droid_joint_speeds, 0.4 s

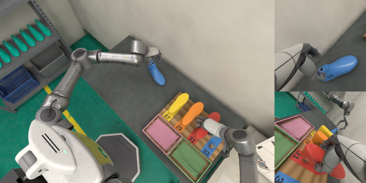R joints 100 87 -124 90 -24 54 80, 579 -385 116, 10 -1 -100, 11 99 0, 45, tips 13 18 134, 25 78 135, 6 80 135, -11 82 131. L joints 73 45 -61 94 59 -69 45, 764 108 121, 0 1 -100, -94 35 0, 46, tips 13 -19 134, 25 -82 135, 6 -81 135, -11 -83 131. Torso joints 604. Base. Camera 274 -237 978, 26 31 -91, 65 -76 -7

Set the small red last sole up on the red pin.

[-0.01, 0.00, 0.00, 0.00, 0.00, -0.01, 0.00, 0.71, 0.000, -0.010, 0.002, -0.001, 0.005, 0.002, 0.000, 0.000, 0.000, -0.001, 0.005, 0.001, -0.02, 0.00, -0.05, 0.00, -0.03, 0.06, 0.02, 0.56, 0.000, -0.003, 0.000, 0.000, 0.000, 0.000, 0.000, 0.000, 0.000, 0.000, 0.004, 0.000, 0.003, 0.000, 0.000, 0.000]
